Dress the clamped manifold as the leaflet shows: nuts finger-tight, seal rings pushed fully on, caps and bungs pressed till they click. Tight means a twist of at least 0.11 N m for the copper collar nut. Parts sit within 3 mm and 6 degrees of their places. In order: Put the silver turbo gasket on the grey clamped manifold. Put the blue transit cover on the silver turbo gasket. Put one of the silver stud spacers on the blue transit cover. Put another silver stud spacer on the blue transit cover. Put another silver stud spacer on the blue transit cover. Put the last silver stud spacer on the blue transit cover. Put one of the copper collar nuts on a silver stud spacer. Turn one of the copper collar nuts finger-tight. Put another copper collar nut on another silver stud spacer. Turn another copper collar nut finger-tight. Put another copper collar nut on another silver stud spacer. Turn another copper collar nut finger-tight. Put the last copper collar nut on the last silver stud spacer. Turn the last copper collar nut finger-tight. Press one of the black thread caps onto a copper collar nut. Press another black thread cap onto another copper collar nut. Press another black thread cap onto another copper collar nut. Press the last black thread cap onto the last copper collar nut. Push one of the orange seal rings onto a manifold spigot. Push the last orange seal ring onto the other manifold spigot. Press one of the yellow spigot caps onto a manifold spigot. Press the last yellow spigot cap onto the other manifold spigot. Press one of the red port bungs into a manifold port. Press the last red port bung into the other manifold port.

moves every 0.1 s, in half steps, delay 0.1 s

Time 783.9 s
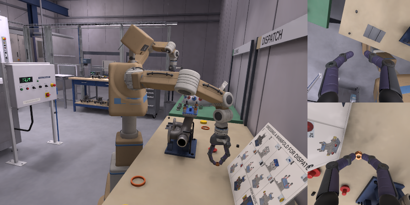C512 R581614455501600500400501492012t500485646i500514647e534520443 L540543649500600500516500401026t500522646i500479647e485469662

R510396544500446503500
R509398552500438503500
R505400560500430500500e511436542
R499406565500426500500
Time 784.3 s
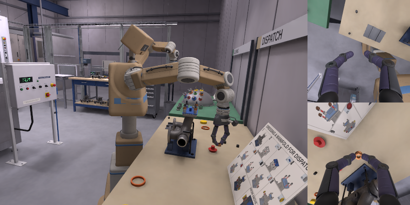C512 R584592464500600500412500452012t500485646i500514647e535508446 L540543649500600500516500401026t500522646i500479647e485469662

R494406572500420500500
R491412574500420503500e503434557
R487414575500416503500e499432562
R481416578500414500500e493436560
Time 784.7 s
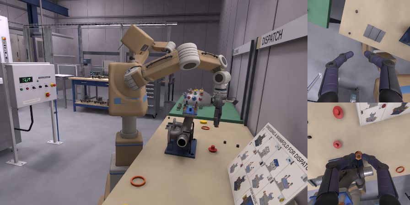C512 R583573479500600500455500411012t500485646i500514647e535494455 L540543649500600500516500401026t500522646i500479647e485469662

R475422580500412500500
R471422581501412502500
R466426582501414502500e479444563
R462432583501416502500e472442564
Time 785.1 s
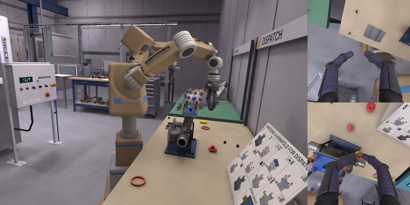C512 R578556497500600500519500402012t500485646i500514647e532481466 L540543649500600500516500401026t500522646i500479647e485469662

R455438581501420502500
R449440583501422502500
R445448581501428502500
R442456584500432500500
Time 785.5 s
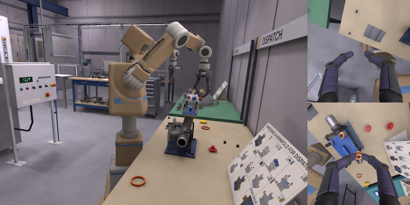C512 R569543515500600500571499430012t500485646i500514647e524469478 L540543649500600500516500401026t500522646i500479647e485469663

R439470581501442502500
R442488568501454502500
R452508552501464502500
R467524532503476500500
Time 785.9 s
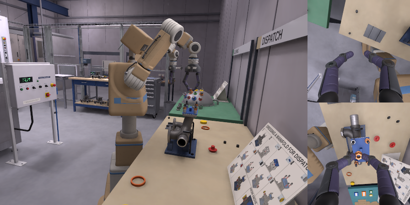C512 R556539531501600499593499464012t500485646i500514647e519464487 L540543650500600500516500401026t500522646i500479647e485469662

R483526514503486500500
R491520502501492502500
hold
R497500497
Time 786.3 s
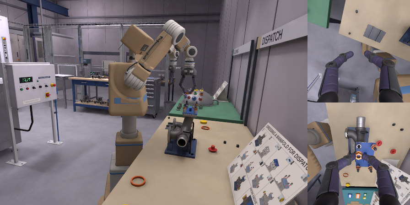C512 R553544535500600499597500474012t500485646i500514647e521465487 L540543649500600500516500401026t500522646i500479647e485469662

hold
hold
R499506498
R499516498502500499500
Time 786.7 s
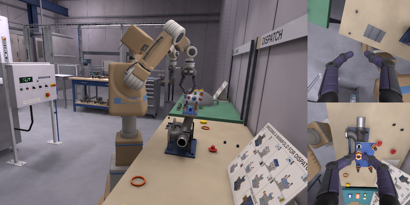C512 R553544535500600500596500474012t500485646i500514647e521465487 L540543650500600500516500401026t500522646i500479647e485469663

R499526496
R499530496
R497528497
R499524498
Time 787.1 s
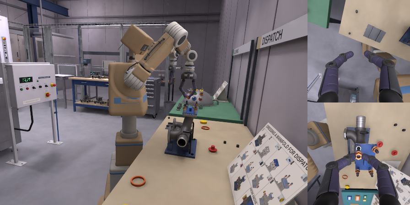C512 R554550534500600500597500474012t500485646i500514647e524468486 L540543649500600500516500401026t500522646i500479647e485469663

R499520498
R496518498
R496514498
R497514497
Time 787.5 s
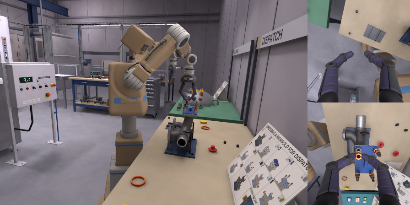C512 R554555535500600500596500474012t500485646i500514647e526470486 L540543650500600500516500401026t500522646i500479647e485469663

R497516497
R497516497
R497512497
R499508498
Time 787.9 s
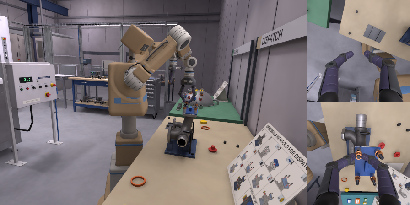C512 R554559534500600500596500474012t500485646i500514647e528472485 L540543650500600500516500401026t500522646i500479647e485469663

hold
hold
hold
R497500497500548500500t500508497i500489496
R497500497500596500500t500512495i500483493
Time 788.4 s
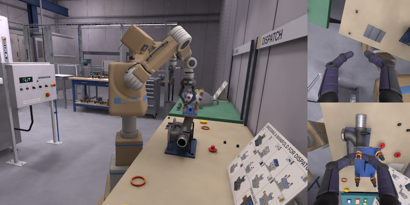C512 R554560534500600500596500474012t500485646i500514647e529472486 L540543650500600500516500401026t500522646i500479647e485469663

R497498497500614500500t500514494i500480491
R497498497500616500500
R497500497500616500500
R497498497500614500500
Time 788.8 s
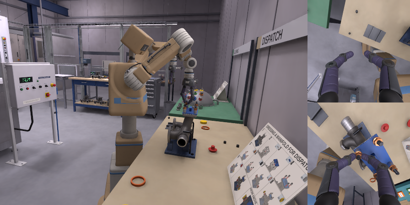C512 R554560534500600500549500413011t500485646i500513646e532476484 L540543650500600500516500401026t500522646i500479647e485469663

R496498498500614500500e501502504
R496500498499614498500
R496498498499616498500e499498506
R497498497500618500500e498498504
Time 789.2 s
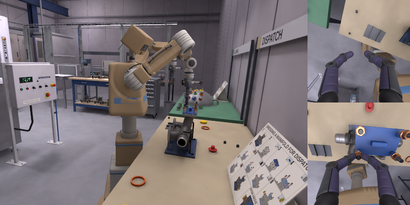C512 R553560534500600500467500406011t500485646i500513646e533477484 L540543650500600500516500401026t500522646i500479647e485469662

R497498497500614500500
R496498498500614500500e499500506
R497500500500616500500
R496498498500614500500e501502504
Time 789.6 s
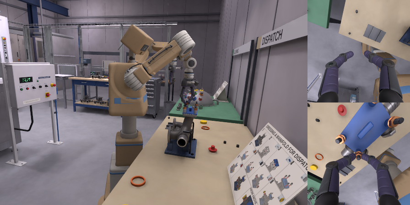C512 R553560534500600499406500465011t500485646i500513646e532477484 L540543650500600500516500401026t500522646i500479647e485469662

R497498497500616500500e500500503
R497498500500614500500e503502503
R497498500500616500500e503500503
R499498498500616500500
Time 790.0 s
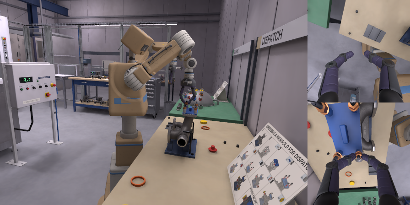C512 R553560534500600499412500548011t500485646i500513646e533477485 L540543650500600500516500401026t500522646i500479647e485469662

R499498498500616500500e500500503
R499498498500614500500
R499498498500616500500e498500501
R499500498500618500500e500500500
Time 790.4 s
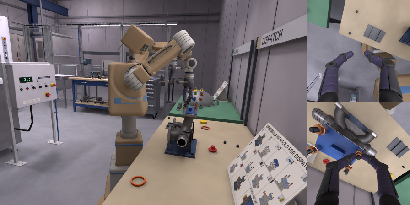C512 R553560534499600500479500598011t500485646i500513646e533477485 L540543650500600500516500401026t500522646i500479647e485469663

R497498497500614500500
R499498498500616500500e503502500
R499498498500616500500
R497498497499606498500t500511496i500485494e507508499
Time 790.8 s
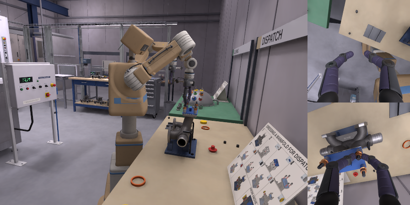C512 R554560534499600500563500578011t500485646i500513646e533477484 L540543649500600500516500401026t500522646i500479647e485469662

R499500498502568499500t500504499i500495499
R499498498502524499500t500499500i500501500
R497498497500504500500t500497500i500503500
Rt500495500i500505500
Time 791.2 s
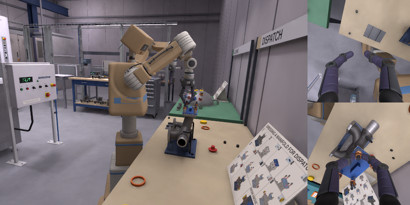C512 R554560534500600501593500538013t500484646i500514647e534478484 L540543649500600500516500401026t500522646i500479647e485468663

Rt500495500i500507500
Rt500497500i500505500
hold
hold
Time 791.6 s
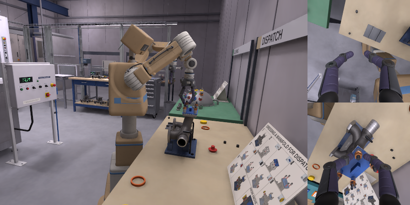C512 R554560534500600500593500538025t500479646i500520647e534478484 L540543650500600500516500401026t500522646i500479647e485469663

hold
R497498500500452500500
R497498500500404500500
R496498498500386500500e485484507
R496498498500384500500
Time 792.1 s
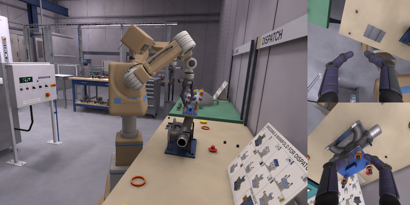C512 R554560535500600500574500567025t500479646i500521647e533478484 L540543650500600500516500401026t500522646i500479647e485468663

R496498498500384500500
R497498497500382500500
R497498497500384500500e486484509
R497496497500384500500
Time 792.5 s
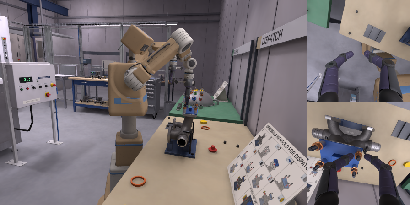C512 R553560534500600500496500600025t500479646i500521647e530474485 L540543650500600500516500401026t500522646i500479647e485469662

R496496498501386502500
R497498500501386502500e485486510
R499498498502384499500
R497498497502382499500
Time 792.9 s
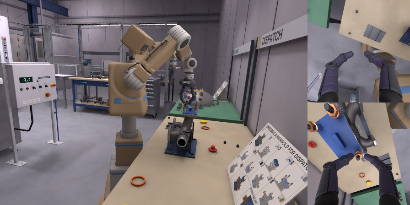C512 R553560535499600500421500562025t500479646i500521647e527471487 L540543649500600500516500401026t500522646i500479647e485469662

R497498497500382500500
R499498496500384500500e495496507
R497496497502384499500e503502500
R497498497502384499500
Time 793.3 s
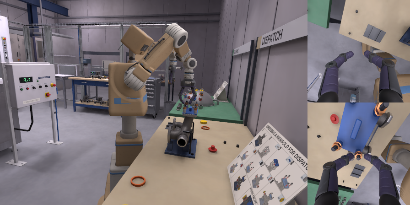C512 R553560534499600499402499479025t500479646i500521647e524468488 L540543650500600500516500401026t500522646i500479647e485469662

R497498497500382500500e504502502
R499498498500384500500
R499498498502382499500e504504502
R499498498502384499500
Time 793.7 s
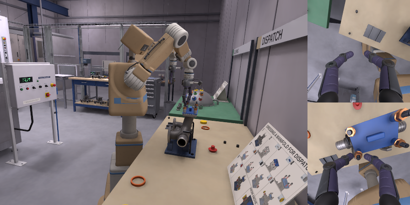C512 R553560534500600500453500412025t500479646i500521647e524468488 L540543649500600500516500401026t500522646i500479647e485469663

R497498497500382500500e504504499
R497496497500386500500
R499498498500382500500e504504499
R499498498500392500500t500505500i500495500
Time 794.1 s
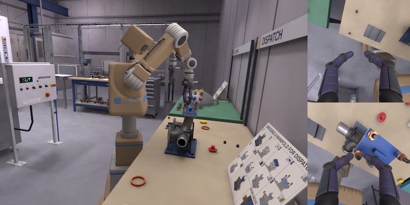C512 R553560534500600500538500407025t500479646i500521647e524468488 L540543650500600500516500401026t500522646i500479647e485469662

R499498498500432500500
R497496497502476499500t500505500i500495500
Rt500505500i500494500
R497498497t500501500i500495500
